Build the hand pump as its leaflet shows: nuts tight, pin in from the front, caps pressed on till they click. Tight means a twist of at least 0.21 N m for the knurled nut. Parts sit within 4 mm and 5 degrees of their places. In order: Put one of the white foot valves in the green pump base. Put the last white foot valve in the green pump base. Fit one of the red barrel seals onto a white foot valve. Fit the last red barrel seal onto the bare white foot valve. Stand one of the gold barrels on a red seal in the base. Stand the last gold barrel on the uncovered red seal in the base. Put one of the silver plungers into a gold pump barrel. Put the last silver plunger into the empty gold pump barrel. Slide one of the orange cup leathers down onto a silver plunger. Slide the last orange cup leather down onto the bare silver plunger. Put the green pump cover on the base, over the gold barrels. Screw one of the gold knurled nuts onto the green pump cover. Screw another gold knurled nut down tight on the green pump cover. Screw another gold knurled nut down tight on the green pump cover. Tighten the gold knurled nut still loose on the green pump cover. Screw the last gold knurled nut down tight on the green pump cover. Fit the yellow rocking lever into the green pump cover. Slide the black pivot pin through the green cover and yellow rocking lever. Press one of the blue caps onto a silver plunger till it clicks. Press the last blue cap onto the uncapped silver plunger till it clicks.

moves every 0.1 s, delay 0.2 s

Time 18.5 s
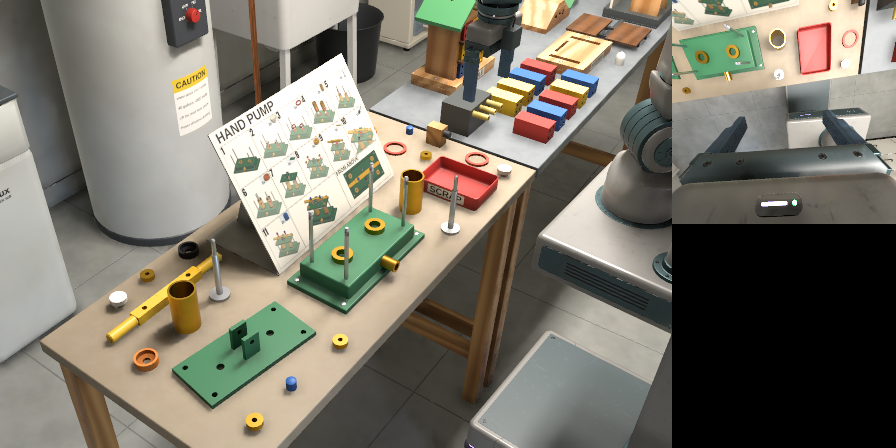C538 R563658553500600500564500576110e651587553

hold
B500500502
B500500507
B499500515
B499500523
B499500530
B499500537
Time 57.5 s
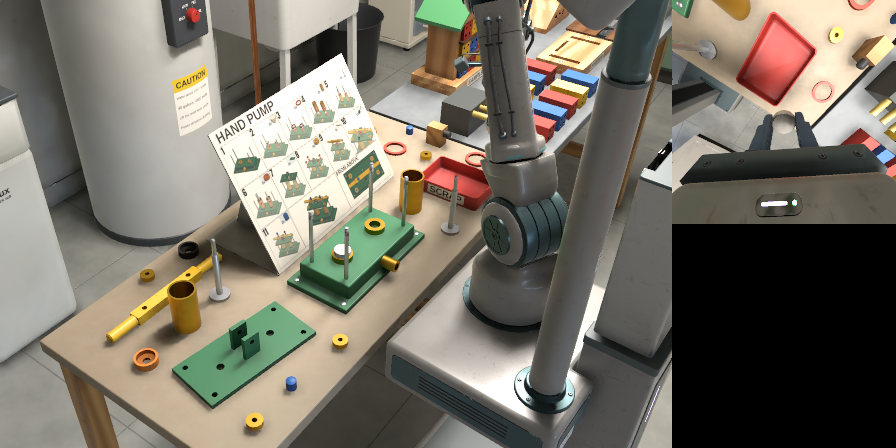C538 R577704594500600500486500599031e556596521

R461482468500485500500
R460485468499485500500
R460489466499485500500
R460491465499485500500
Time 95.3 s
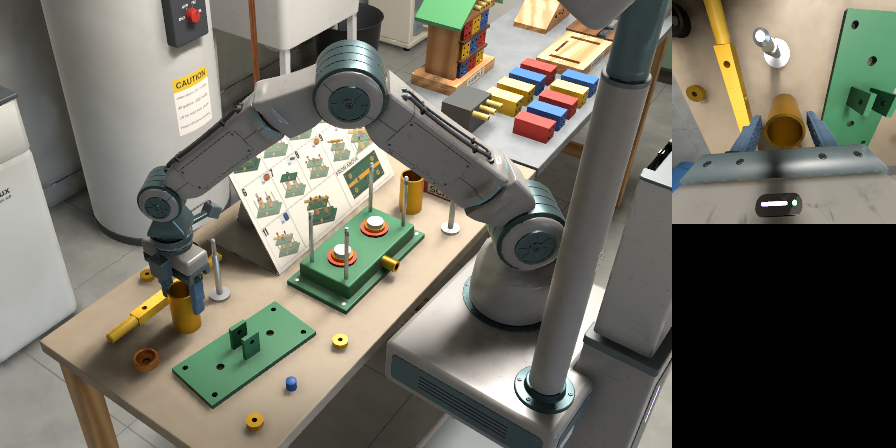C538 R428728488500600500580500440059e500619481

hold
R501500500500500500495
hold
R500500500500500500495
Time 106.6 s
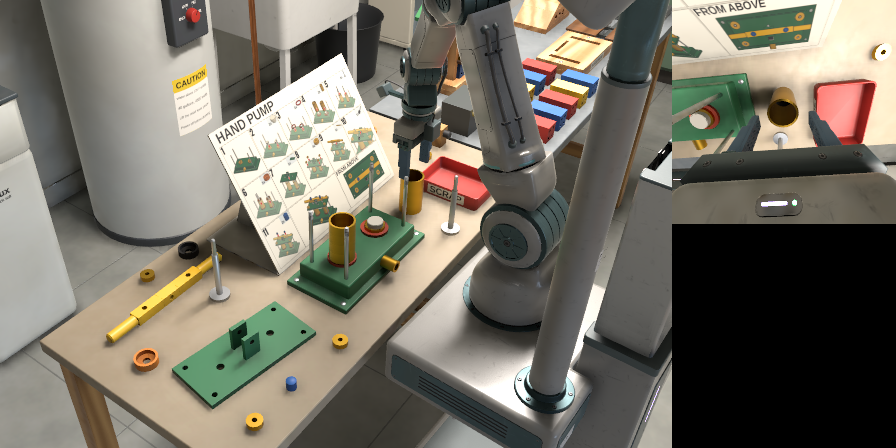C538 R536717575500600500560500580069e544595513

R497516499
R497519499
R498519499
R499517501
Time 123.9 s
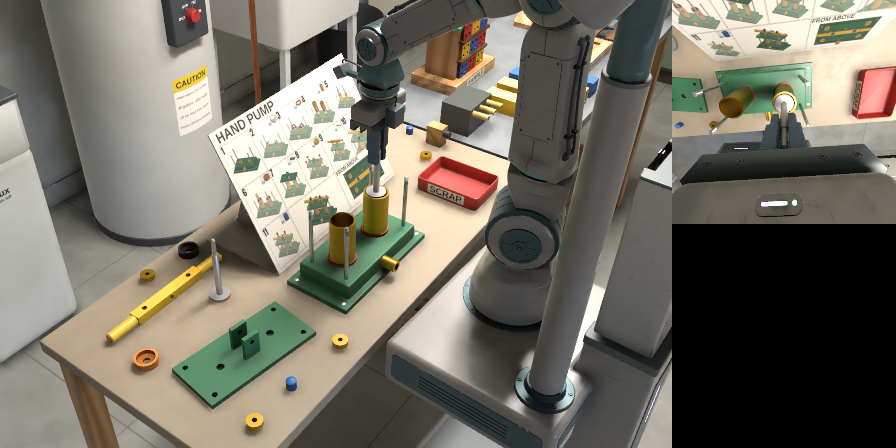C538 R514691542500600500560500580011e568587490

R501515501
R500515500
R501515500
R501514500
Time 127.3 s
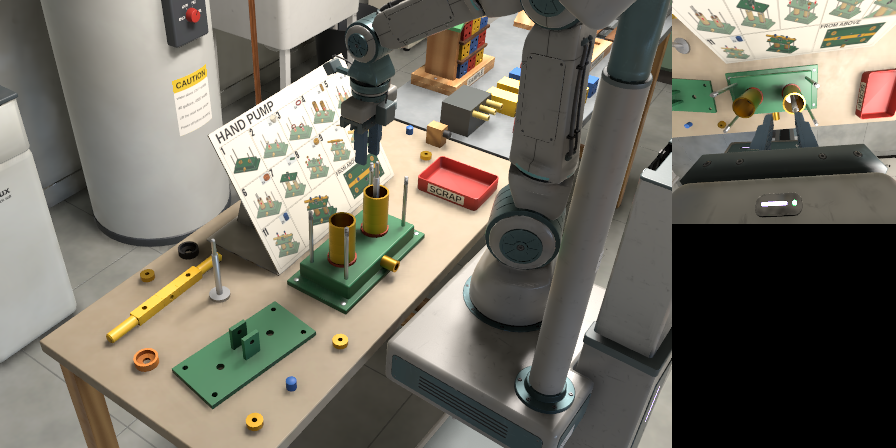C538 R506685537500600501560500580030e569587488

R458500472500500500500
R458501472
R457502472
R456502473
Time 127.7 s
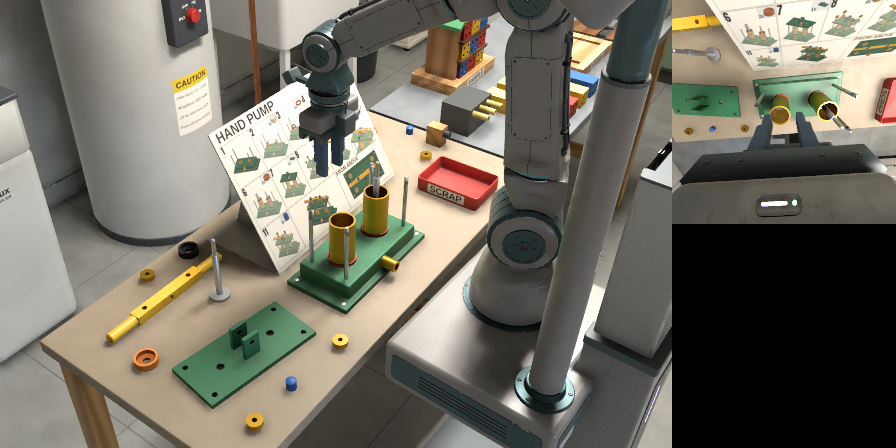C538 R488685525500600501560499580033e559588489

R457502474
R456504475
R455506478e464510495
R453508482
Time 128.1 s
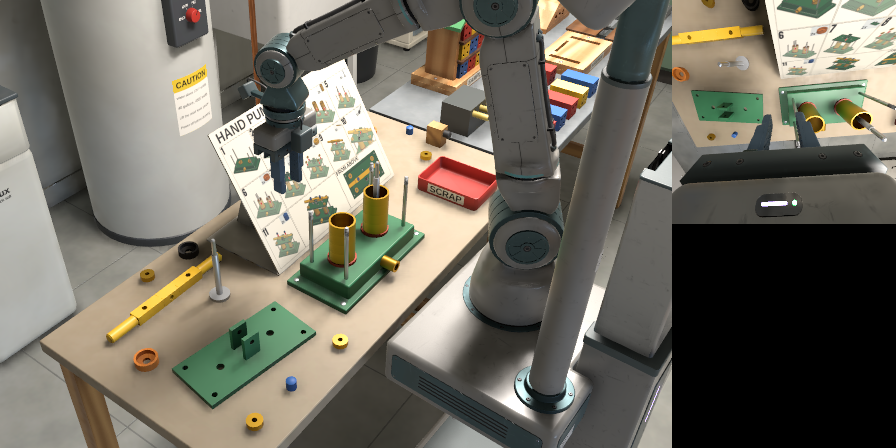C538 R468687513500600500560500580033e546591489

R452509486
R452514490
R456519492
R469527494
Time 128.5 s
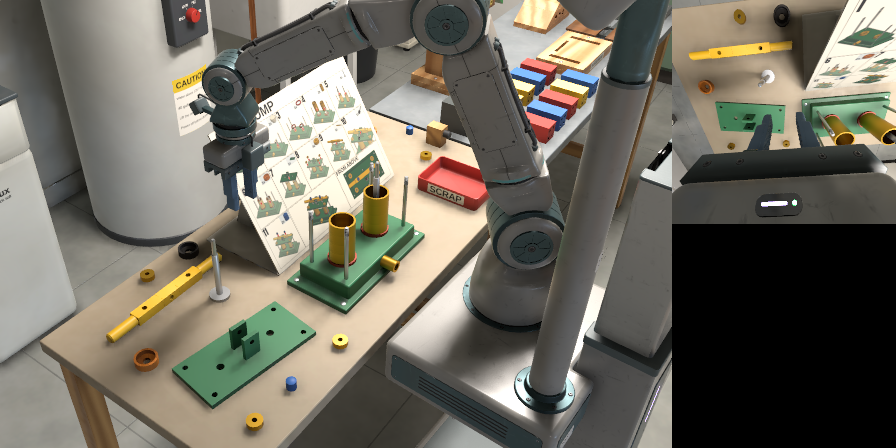C538 R450691508500600500560500580033e529597488

R483532497
R494528499
R498521500
R500511501
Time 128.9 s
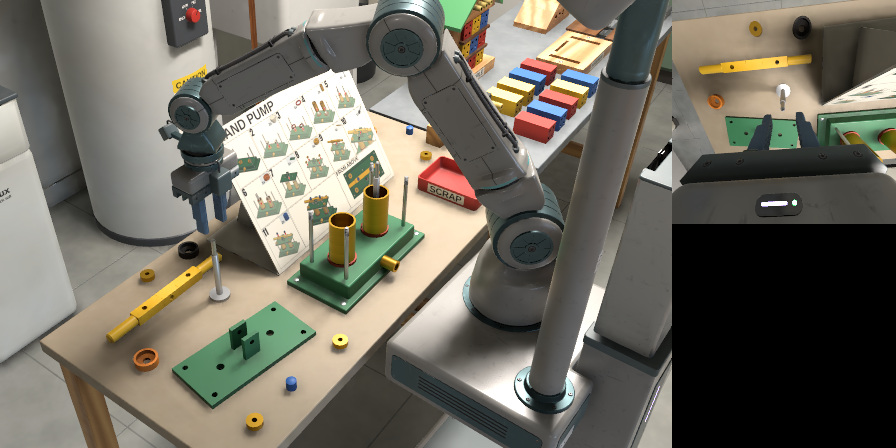C538 R441703506500600500560500580033e518603488

hold
hold
hold
hold
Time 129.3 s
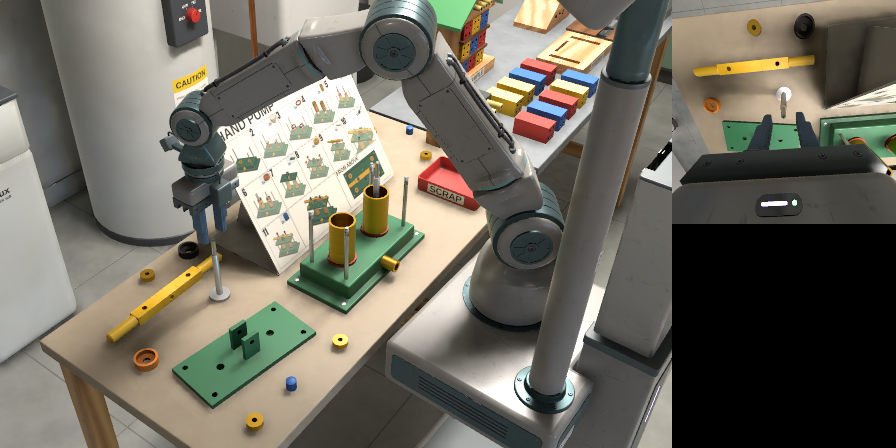C538 R441705506500600500560500580033e517604488

R500507500500500500496
R500515500
R500524500500500500496
R501528500
R501527500
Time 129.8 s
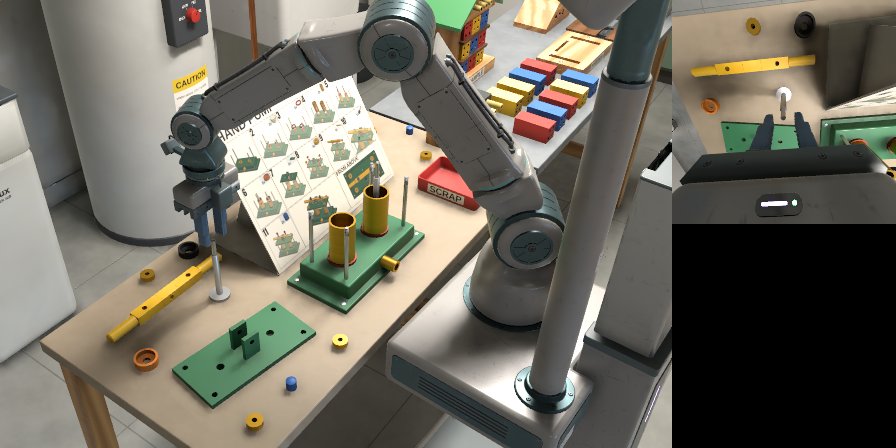C538 R441711506500600500560500580026e514606489

R500524500
R499518500
R500512500
R500506500500500500503
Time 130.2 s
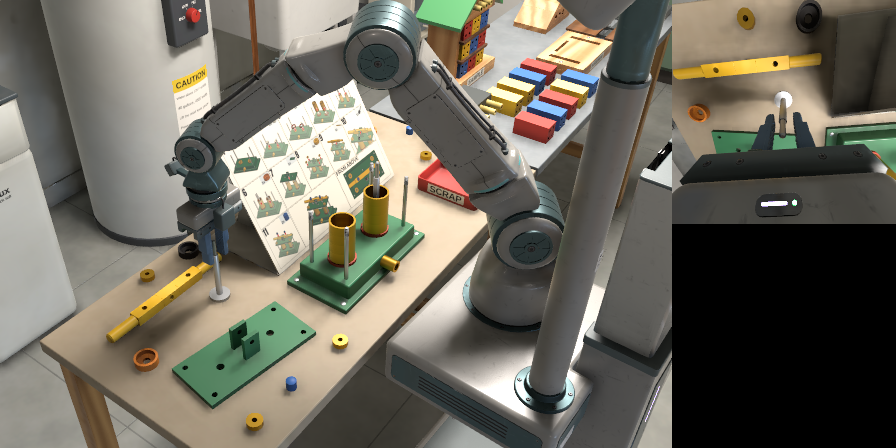C538 R441720506500600500560500580026e510609489

hold
R500500500500500500495
hold
hold
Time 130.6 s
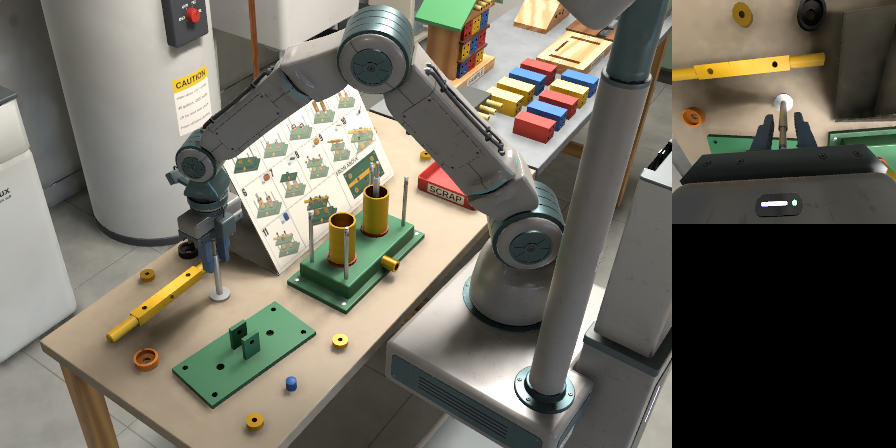C538 R441722506500600500560500580024e509610489

hold
hold
R500500500500500500496
hold
R500500500500500500496
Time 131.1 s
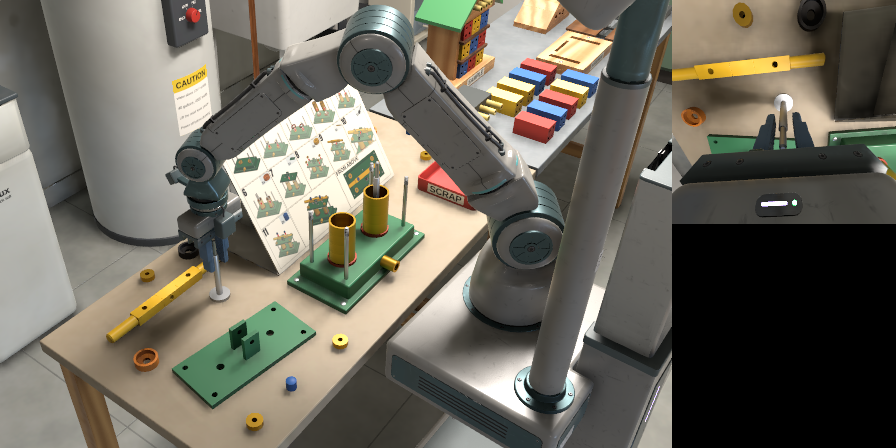C538 R441722506500600500560500580020e509610489

hold
R501500500500500500496
hold
R500500501500500500497
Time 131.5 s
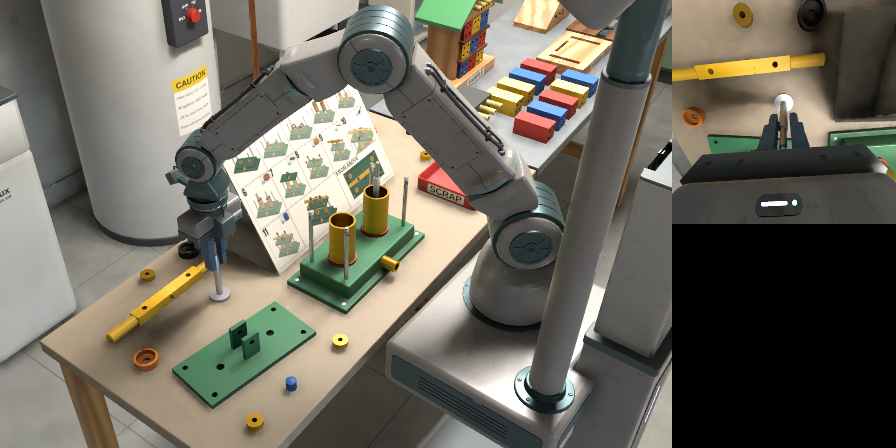C538 R441722506500600500560500580012e509610489

R500500501
R500500500500500500497
hold
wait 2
R500488500
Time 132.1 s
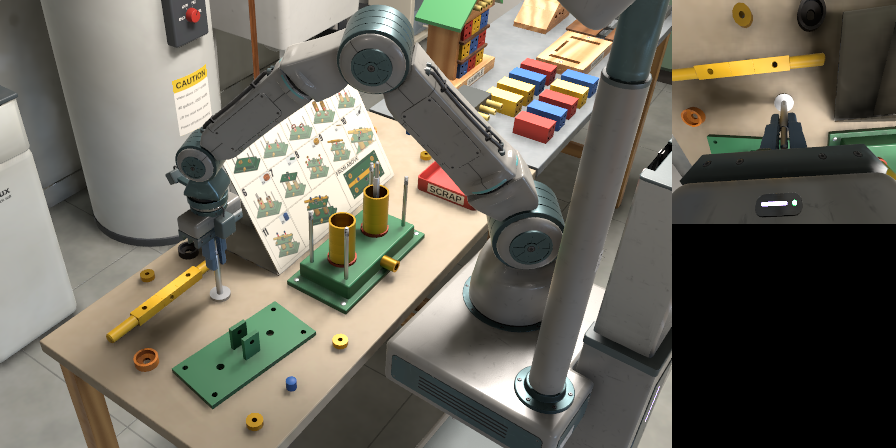C538 R441722506500600500560500580011e509610489

R500474500
R499458500
R499450500
R499446500
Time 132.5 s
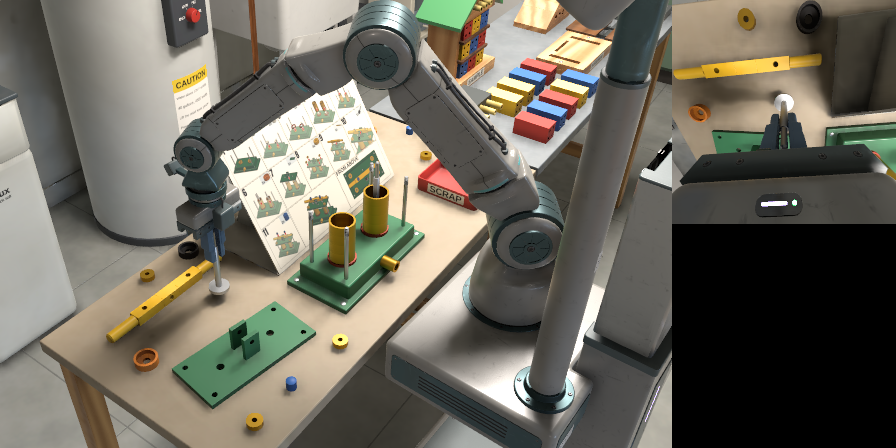C538 R441710506500600500560500580011e513607489

R501447500
R502448501
R506450502
R519457506
